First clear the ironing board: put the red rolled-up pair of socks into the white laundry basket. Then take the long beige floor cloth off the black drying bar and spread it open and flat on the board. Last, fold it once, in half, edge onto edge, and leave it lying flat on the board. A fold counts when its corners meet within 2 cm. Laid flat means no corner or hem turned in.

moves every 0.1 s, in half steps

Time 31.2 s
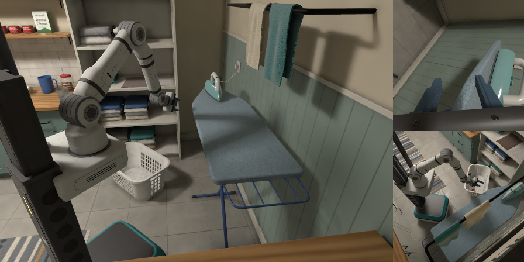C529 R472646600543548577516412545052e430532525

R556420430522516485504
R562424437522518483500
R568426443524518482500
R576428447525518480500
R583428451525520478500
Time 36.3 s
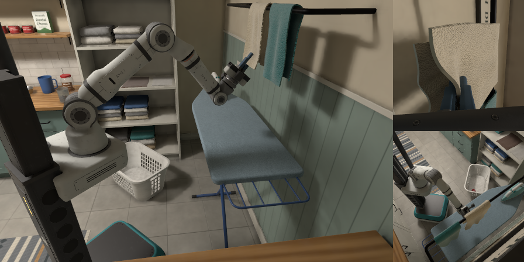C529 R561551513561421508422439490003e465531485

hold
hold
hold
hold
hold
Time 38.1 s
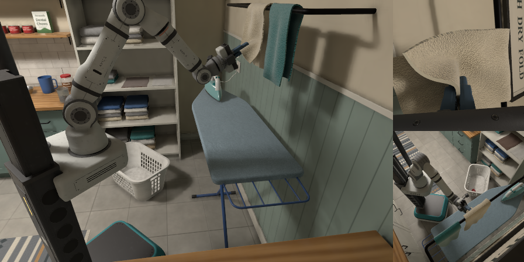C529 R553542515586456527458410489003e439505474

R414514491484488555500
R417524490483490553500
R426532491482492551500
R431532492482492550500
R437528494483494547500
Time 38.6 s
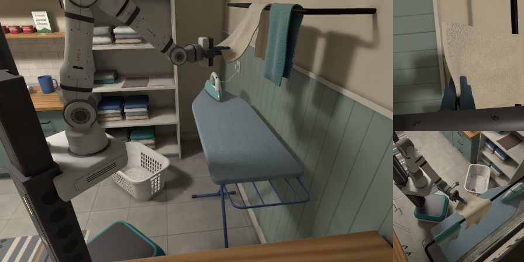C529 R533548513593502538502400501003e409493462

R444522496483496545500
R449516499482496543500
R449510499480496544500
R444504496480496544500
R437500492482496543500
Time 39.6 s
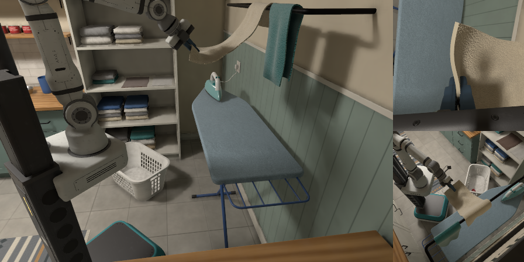C529 R499549507562572530565431532003e380491449

R481486508495490512500
R511486528503486503500
R518482538504482501500
R519478548506476500500
R522478558508472500500
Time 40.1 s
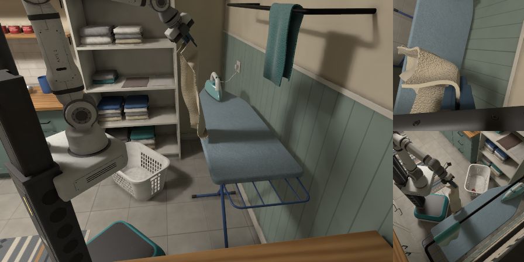C529 R498544513554575538564434540003e384491451

R528478571510466499500
R531476580512462498500
R535474592512456498500
R538474601514452498500
R542474615516448497500
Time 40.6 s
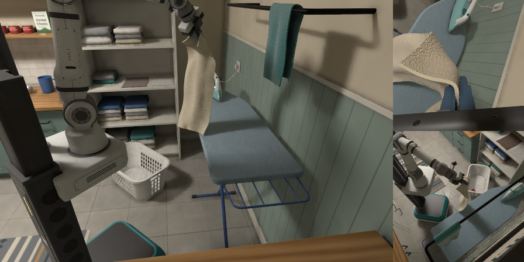C529 R506538534537570560547430553003e401491459

R544474621518444499500
R543478619516446499500
R543484610516450497500
R537488599514456498500
R532492589514460498500
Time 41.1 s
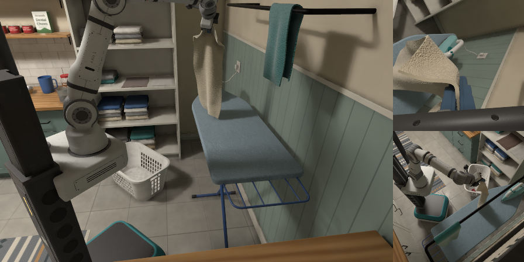C529 R517534563507561579522422559003e430501474

R526494576512464498500
R525496566510470499500
R521496554508476500500
R516496545508480500500
R513496534506484498500
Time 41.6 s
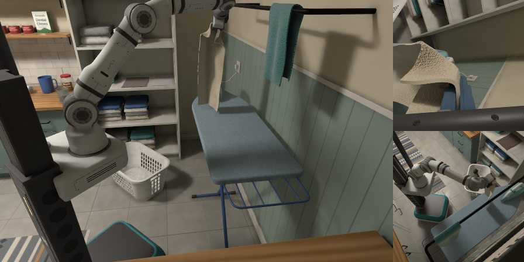C529 R523533579487555582507418556003e450517487

R507496523504488499500
R504498511
R501500504
hold
hold
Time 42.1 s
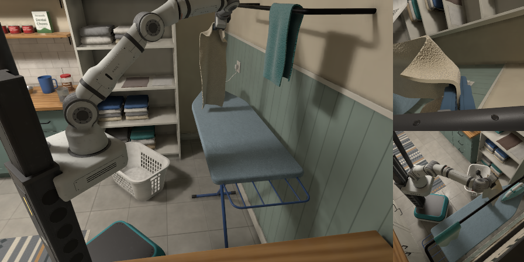C529 R524533582482554582504417555003e455523490

hold
hold
hold
hold
hold
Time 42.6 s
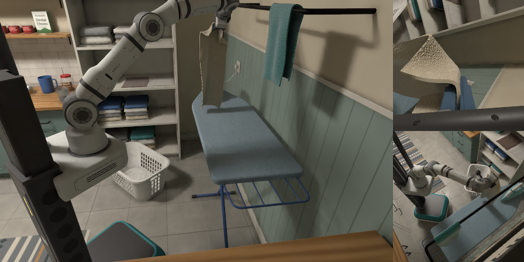C529 R524533582482554582504417555003e455523490

hold
hold
hold
hold
hold
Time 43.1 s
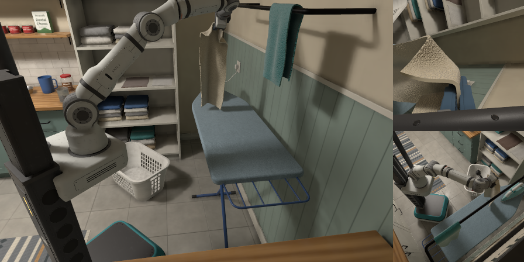C529 R524533582483554582504417555003e455523490

hold
hold
hold
hold
hold
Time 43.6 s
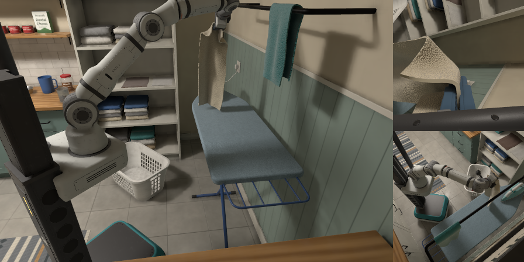C529 R524533582483554582504417555003e455523490

hold
hold
hold
hold
hold
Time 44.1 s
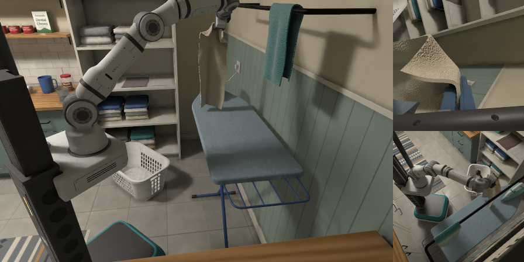C529 R524533582483554582504417555003e455523490

hold
hold
hold
hold
hold
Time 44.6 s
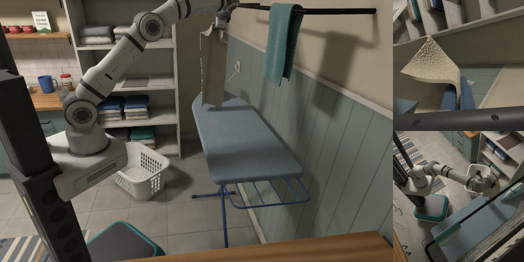C529 R524533582483554582504417555003e455523490

hold
hold
hold
hold
hold
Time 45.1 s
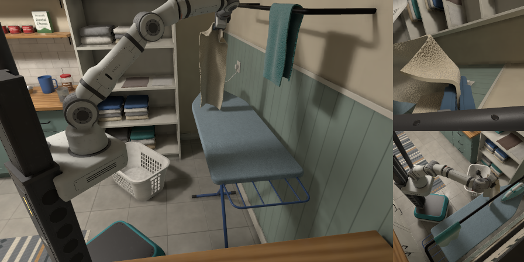C529 R524533582483554582504417555003e455523490

hold
hold
hold
hold
hold
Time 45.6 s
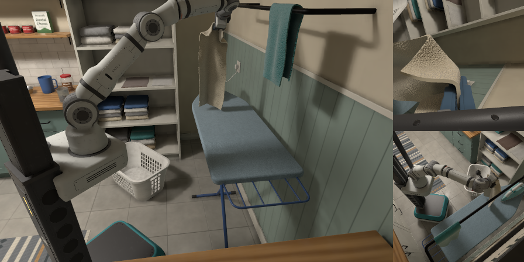C529 R524533582483554582504417555003e455523490

hold
hold
hold
hold
hold
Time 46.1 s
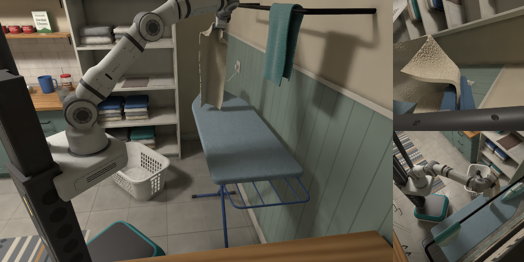C529 R524533582483554582504417555003e455523490

hold
hold
hold
hold
hold
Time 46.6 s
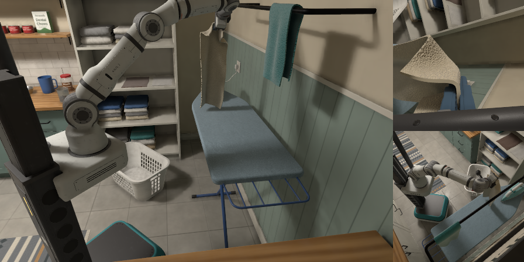C529 R524533582483554582504417555003e455523490

hold
hold
hold
hold
hold
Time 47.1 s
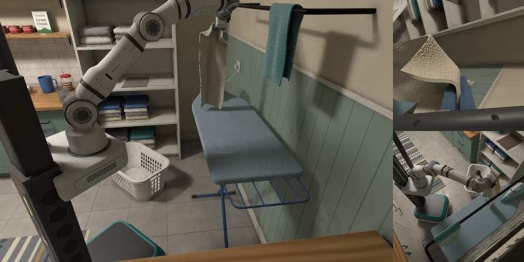C529 R524533582483554582504417555003e455523490

hold
hold
hold
hold
hold
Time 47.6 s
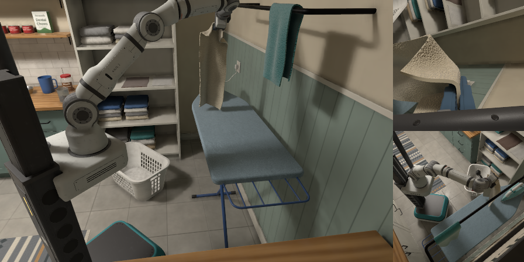C529 R524533582483554582504417555003e455523490

R499498498
R500498492
R500498481499500498500
R503500468497500497500
R503500457494500495500
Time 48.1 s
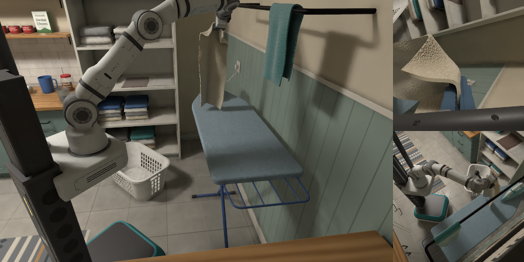C529 R524533579483555582503417556003e454521488

R504500444494498495500
R505498434492498496500
R505500421490500495500
R506500412489500493500
R507500400489500493500
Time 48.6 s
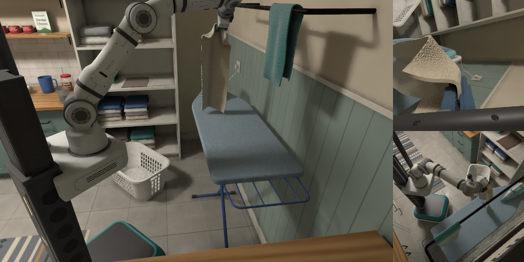C529 R525533561486561578500421561003e450514480

R509502388487500493500
R510502376485500492500
R509502367482498491500
R510500363482498491500
R511500360482500491500
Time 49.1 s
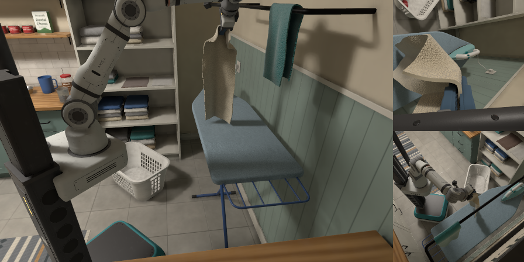C529 R528533530490571570494429570003e445508468

R512500362482500491500
R509500361482500491500
R510502363483500493500
R512502362483500493500
R512502362482500491500
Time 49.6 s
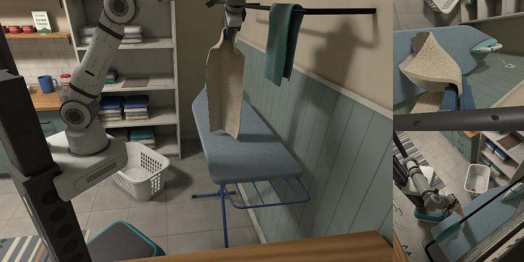C529 R530533495496580560490440579003e442505457

R511500360482500491500
R511500360482500491500
R512500362482500491500
R510500371483500493500
R511500381485500492500
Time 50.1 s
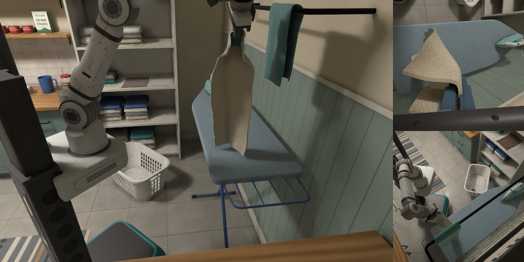C529 R533533461502588548486453587003e443506446

R511502394487500493500
R510502405487500493500
R506500417488500495500
R505498427490500495500
R504498440492500496500
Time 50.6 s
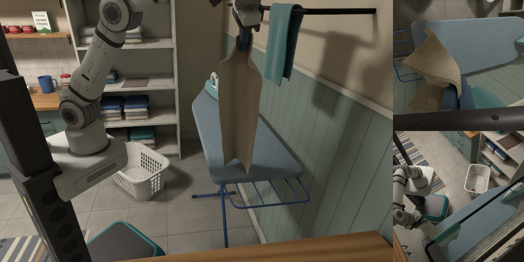C529 R535533437507592540484462591003e446509439

R506500450492500496500
R503500463
R502500474
R502500485497500499500
hold
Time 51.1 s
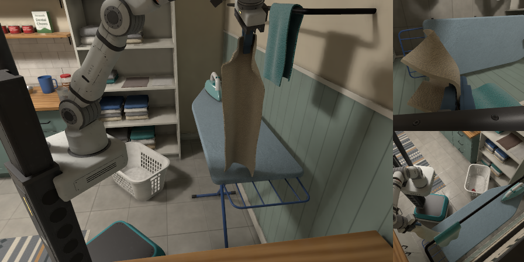C529 R536534428508593537483465592003e448511435

hold
hold
hold
hold
hold
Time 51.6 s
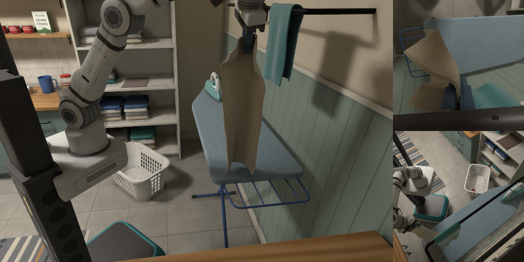C529 R536534428509593536483466592003e448511435

hold
hold
hold
hold
hold
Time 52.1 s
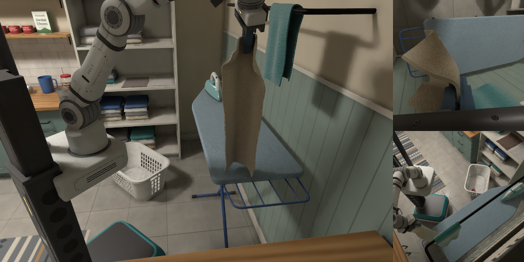C529 R536534428509593536483466592003e448511435

hold
hold
hold
hold
hold
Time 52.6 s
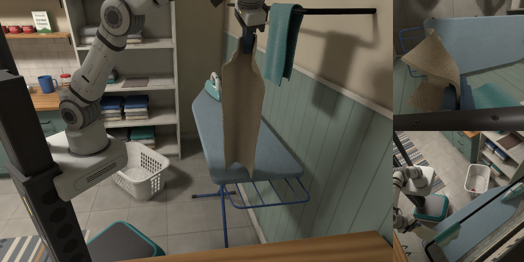C529 R536534428509593536483466592003e448511435

hold
hold
hold
hold
R497508518
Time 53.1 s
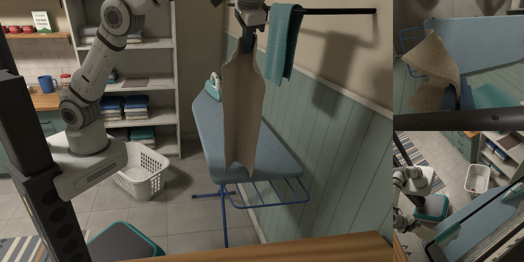C529 R536534428509593536483466592003e448511435

R495520539503500501500
R492538563507498502500
R494552575511498503500
R497564578519498507500
R498572576524498509500
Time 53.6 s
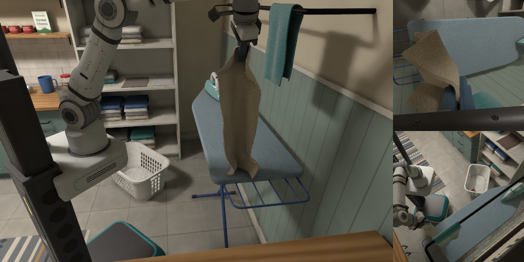C529 R535544443506590543483458589003e443506441

R502578568526498511500
R504580561526498511500
R504580560524498509500
R504582561521498508500
R504578566517498507500
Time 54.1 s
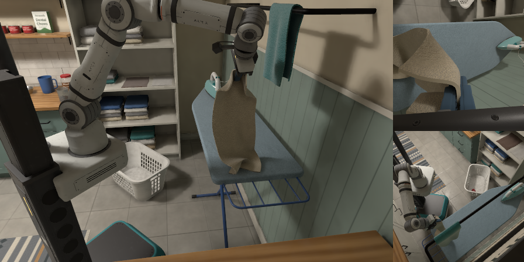C529 R536564460497579561486439578003e447508443

R500574569513500507500
R498572574510500505500
R496570576508500504500
R496568576506500505500
R496568576506500505500
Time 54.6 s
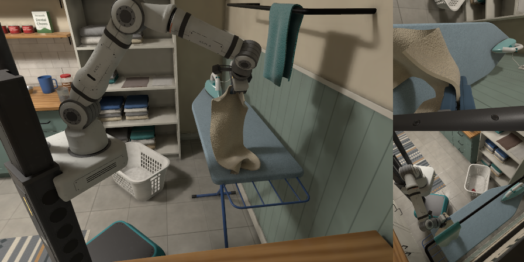C529 R535583478494574567489433573003e451511448

R495568577506500505500
R495568577506500505500
R493566580
R493566580503500501500
R491564580503500501500
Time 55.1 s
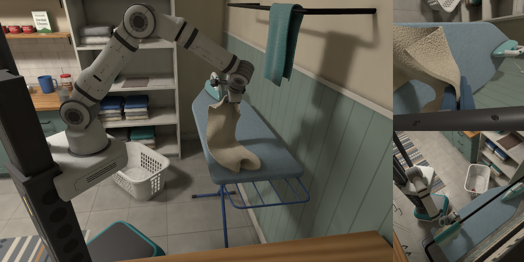C529 R534600498491571569490430571003e457516456

R489564581
R489564581
R487562581
R489562581
R489562581
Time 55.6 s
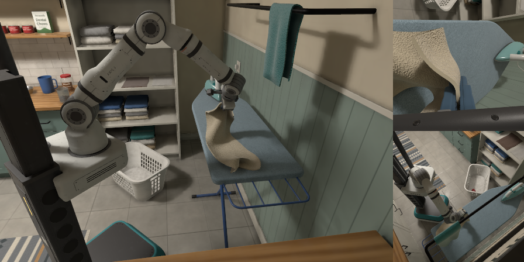C529 R532616519491571570491429570003e462521466

R489560579
R490556576497502499500
R490552570496502499500
R490546568491500499500
R490540564489500497500
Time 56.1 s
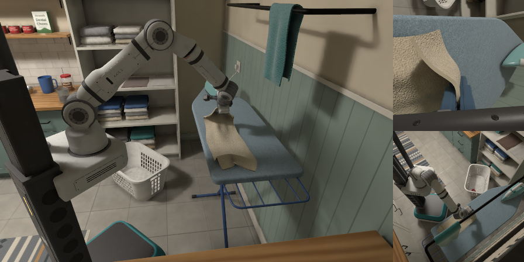C529 R529631538491573567491432573003e466528478

R491536559484500496500
R493534552477502494500
R492534549470502490500
R493532544458502486500
R493528538449502482500
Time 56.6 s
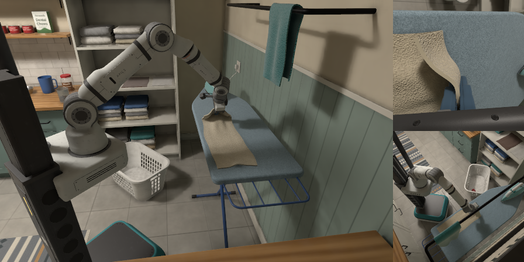C529 R527640551497587549488451586003e463532490

R495522531442504480500
R496518526439506479500
R498514521437508478500
R499512517434508476500
R500508513434510476500
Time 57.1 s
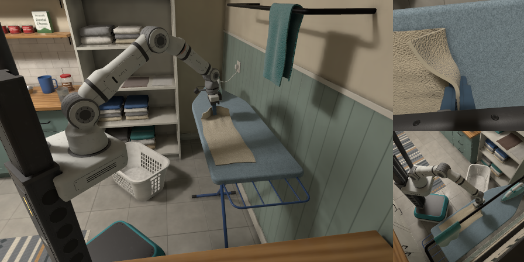C529 R526644558515599499488502599003e456538509

R501506510435512478500
R501506510435514478500
R499506511437514480500
R497506511452510486500
R497506511471506494500
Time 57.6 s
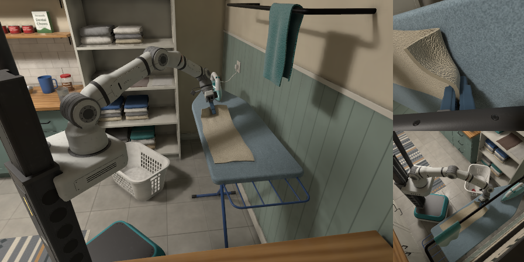C529 R526646562528582449503552585003e453561527

R499508509498500507500
R498510507522496518500
R499504503534494521500
R498502501531494518500
R499502503518496511500
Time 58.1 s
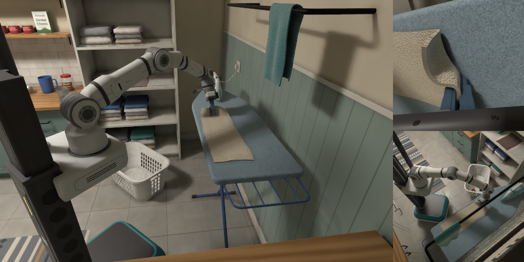C529 R526647563519590461495540591003e456559524

hold
R499500503503500501500
R498500501
hold
hold
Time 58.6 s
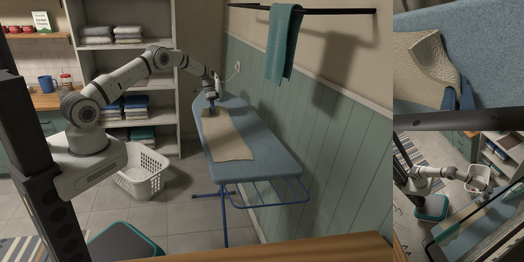C529 R526648564518592464493537593003e456557523

hold
hold
hold
R500500500502500499519
hold
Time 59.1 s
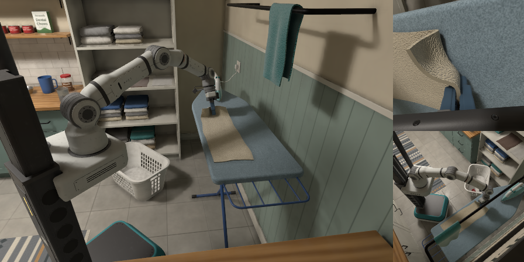C529 R526648564518592464494537593007e456557523

hold
hold
hold
hold
R492498515501500496511
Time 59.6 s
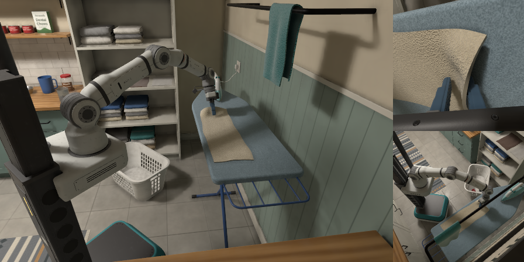C529 R526648564518592465494537593022e456557523

R481494541501500489500
R470490564502500485521
R467486569501500483500
R468466552501502491506
R472436525504506505500
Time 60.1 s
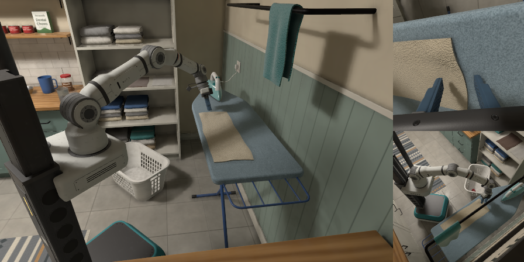C529 R519644577527590466498536593048e449558529

R477406501503512518500
R479390486503514524500
R478386482502514527505
R478384482501516529500
R483408484501512525500
